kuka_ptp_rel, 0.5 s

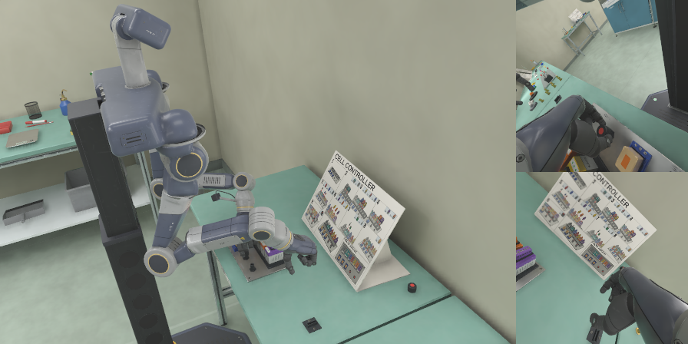R joints -1 -17 37 122 32 -78 -36, 329 -318 144, 0 0 -100, 100 9 0, 26, tips 15 19 124, 15 75 126, 6 43 74, -10 40 66, -21 39 60. L joints -11 0 -26 91 37 -85 -81, 242 -52 40, -1 0 -100, 43 90 -1, 8, tips 16 -30 124, 15 -62 125, 7 -45 63, -10 -43 56, -22 -41 51. Torso joints 681. Base. Camera -68 -1171 986, 29 82 -49, 92 -38 -9

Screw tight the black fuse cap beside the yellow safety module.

R: PTP_REL {A1 0.01, A2 -0.10, A3 -0.05, A4 0.09, A5 0.02, A6 0.04, A7 0.05}
L: PTP_REL {A1 0.04, A2 -0.27, A3 0.05, A4 0.14, A5 0.08, A6 -0.41, A7 -0.19}
L: GRIP(10.9)
L: SET_thumb({thumb_x 6.0, thumb_y 19.7, thumb_z 5.9})
L: SET_index({index_x -2.7, index_y -18.7, index_z 5.9})
